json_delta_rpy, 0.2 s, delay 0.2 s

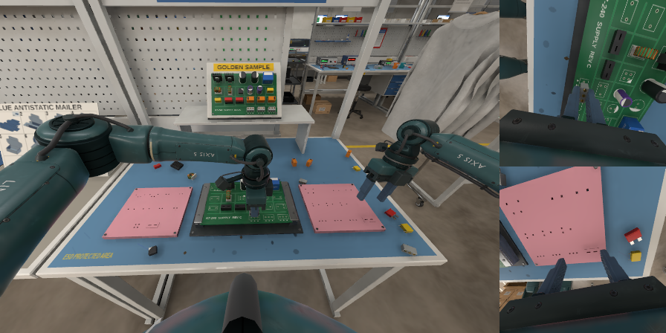R 445 -389 85, -12 15 -98, 4 -99 -16, 62. L 420 -26 66, 0 0 -100, 100 -1 0, 13. Base. Camera 115 -3 479, 78 -2 -63, -3 -100 0

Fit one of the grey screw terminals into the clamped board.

{"right": {"position": {"x": -0.2, "y": -31.1, "z": -12.5}, "rotation": {"roll": -2.6, "pitch": -2.4, "yaw": 7.6}}, "left": {"position": {"x": 0.2, "y": 0.2, "z": -0.7}, "grip": 0.00}}
